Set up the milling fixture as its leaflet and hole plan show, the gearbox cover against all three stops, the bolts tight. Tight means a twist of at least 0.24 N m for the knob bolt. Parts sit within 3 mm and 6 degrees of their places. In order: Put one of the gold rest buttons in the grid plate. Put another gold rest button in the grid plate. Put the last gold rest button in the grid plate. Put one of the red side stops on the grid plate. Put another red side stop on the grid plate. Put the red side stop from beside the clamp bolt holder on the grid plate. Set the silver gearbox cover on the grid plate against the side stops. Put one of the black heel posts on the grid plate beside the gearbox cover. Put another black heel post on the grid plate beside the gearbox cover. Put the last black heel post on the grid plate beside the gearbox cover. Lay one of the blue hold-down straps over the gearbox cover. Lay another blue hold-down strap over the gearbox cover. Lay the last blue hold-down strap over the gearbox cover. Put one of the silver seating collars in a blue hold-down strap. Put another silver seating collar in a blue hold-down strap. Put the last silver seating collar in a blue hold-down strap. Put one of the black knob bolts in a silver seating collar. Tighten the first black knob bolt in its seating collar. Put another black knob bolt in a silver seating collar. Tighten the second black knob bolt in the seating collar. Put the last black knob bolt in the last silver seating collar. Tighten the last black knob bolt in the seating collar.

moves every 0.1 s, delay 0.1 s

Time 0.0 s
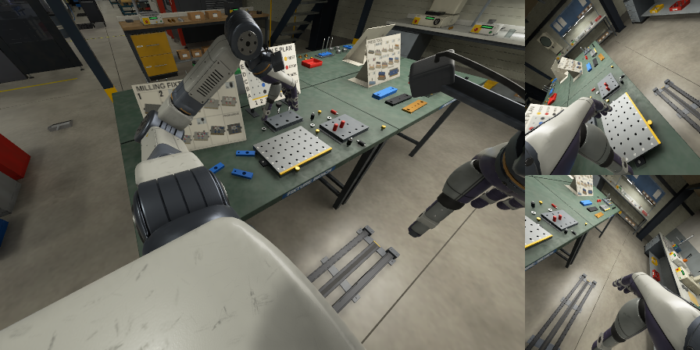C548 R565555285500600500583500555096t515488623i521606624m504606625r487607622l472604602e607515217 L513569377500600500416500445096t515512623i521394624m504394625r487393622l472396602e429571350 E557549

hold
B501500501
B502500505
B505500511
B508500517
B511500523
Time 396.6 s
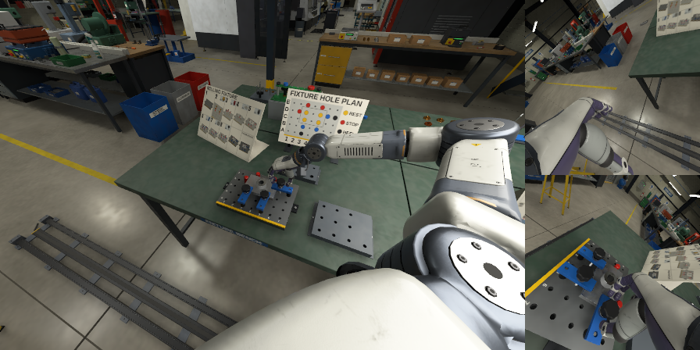C546 R518633368501600500404501529045t515517624i524576625m507577625r490540566l479539559e605554325 L356569254500600500548500412096t515512623i521394624m504394625r487393622l472396602e377572169 E472547

R499499500500456501500
R500500499499450501500
R499499500500446500500
R499500500500442500500
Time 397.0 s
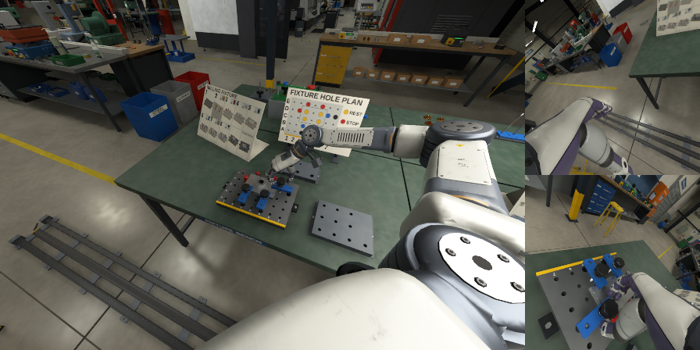C546 R517632368500600500402501481045t515517624i524576625m507577625r490540566l479539559e601558329 L356568254500600500548500412096t515512623i521394624m504394625r487393622l472396602e376571169 E472547

R499500500500441500500
R500500500500441499500
R500501500500442499500e451503523
R500501500500442499500e451495521
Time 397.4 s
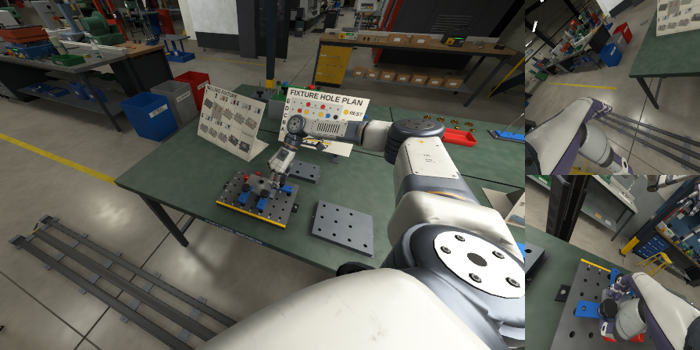C546 R517632368499600501450500413045t515517624i524576625m507577625r490540566l479539559e581562340 L356568254500600500548500412096t515512623i521394624m504394625r487393622l472396602e376571169 E472547

R500500500500442499500
R501499500501453498500
R501499501501473498500
hold
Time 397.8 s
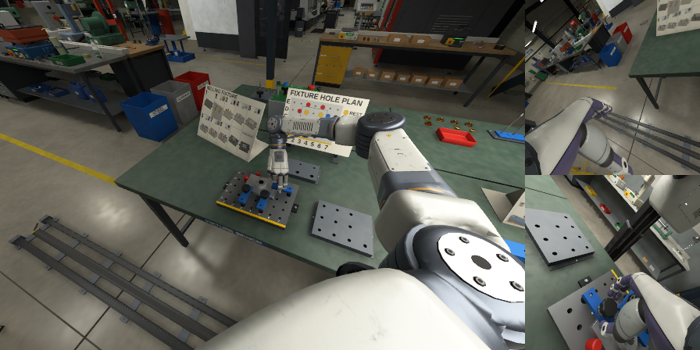C546 R517633368499600500511500401045t515517624i524576625m507577625r490540566l479539559e570561344 L356568254500600500548500412096t515512623i521394624m504394625r487393622l472396602e377571169 E472547

hold
hold
Rt500506500i500494500m500495500
Rt500502500i500497500m500497500
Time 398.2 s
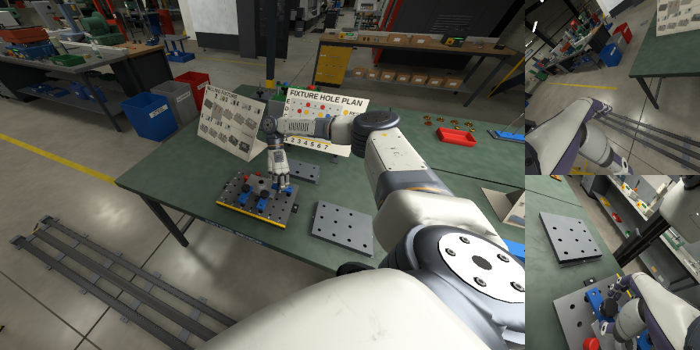C546 R517632368500600500519500402045t515517624i524576625m507577625r490540566l479539559e568561344 L356568254500600500548500412096t515512623i521394624m504394625r487393622l472396602e376571169 E472547

Rt500510498i499495499m499496499r500500499l500500499
Rt500504500i500495500m500496500r500500501l500500501
hold
Rt500496501i500501500m500497501r500500501l500500501
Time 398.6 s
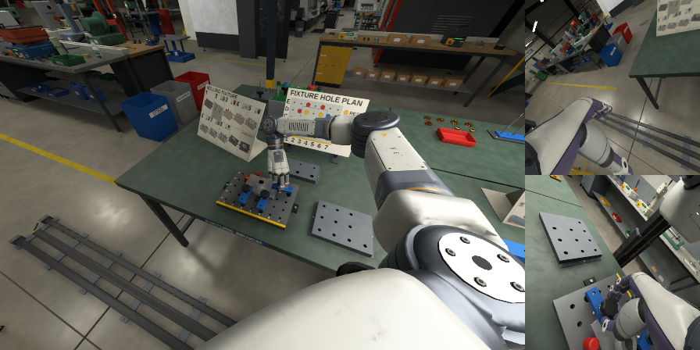C546 R517632368500600501518501402032t515524624i524571625m506571625r490540566l479539559e568561344 L356568254500600500548500412096t515512623i521394624m504394625r487393622l472396602e376571169 E472547

R500500500500503500500i500502500m500496501
R500501500500522500500m500496500e513499496
R500501500500544500500t501514497i499492499m500495498r500500499l500500499
R501500500500559500500t502528492i499485496m499490495r500500497l501500497
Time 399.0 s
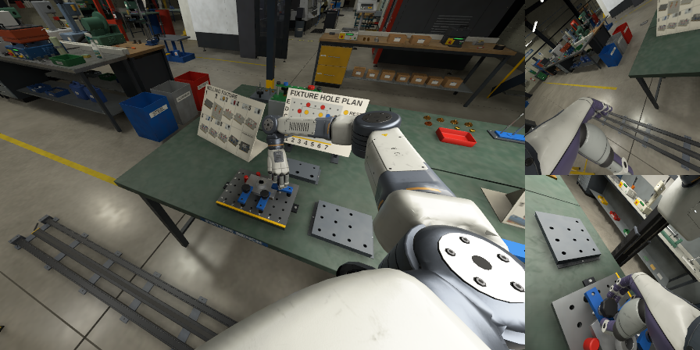C546 R517633368500600501510501401035t515520624i524572625m506568626r490540566l478539560e570561344 L356568254500600500548500412096t515512623i521394624m504394625r487393622l472396602e377571169 E472547

R501500500500562501500t503537486i498480494m499485493e548498481
R501499500500563501500t505534487i498483495r500500497
R501499499500564501500t507534487i497482495r500500497l501500497
R500499499500563501500t508534487
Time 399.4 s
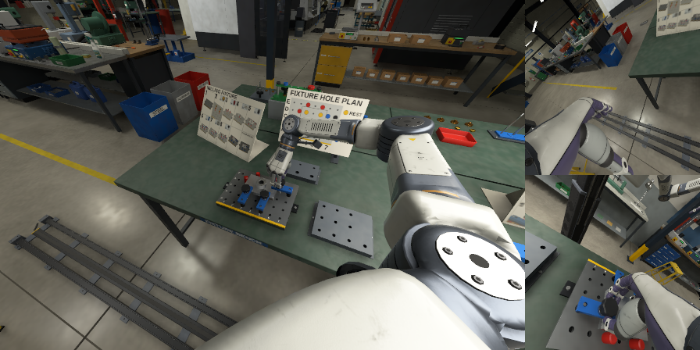C546 R517633368501600500437501422026t512526623i524568625m506566624r490540563l479539557e586561338 L356568254500600500548500412096t515512623i521394624m504394625r487393622l472396602e376571168 E472547

R500499498500562501500r500500497e543489471
R500499498500555501500t509532488i497483495m500488495r500501497l500500498
R500499498500546501500t508529490i498485495m500490496l500500498
R499499498500540500500t508524492i498487496m500491497r500501497l500500498
